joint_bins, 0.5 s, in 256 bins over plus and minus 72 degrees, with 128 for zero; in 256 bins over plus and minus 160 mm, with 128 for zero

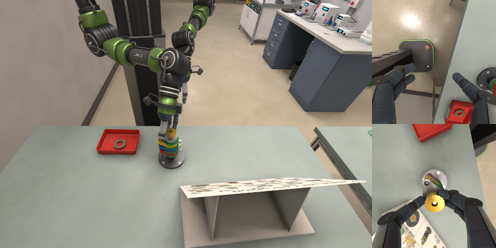R joints -41 12 86 -38 -85 -110, 485 43 1013, -1 0 -100, -87 50 0, 31, tips 0 -26 144, 12 17 145, -12 28 147. L joints -32 -43 128 -21 -50 -146, 243 152 991, 0 0 -100, 99 -11 0, 73, tips 0 46 146, 12 -44 146, -12 -45 147. Torso joints 842. Base. Camera 919 -17 1482, -68 19 -70, 24 97 4

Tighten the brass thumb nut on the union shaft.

134 118 152 130 121 116 120 128 114 129 128 147 129 128 139 128 126 128 128 126 127 130 149 128 128 128 128 128 128 128 128 128 128 128 128 128
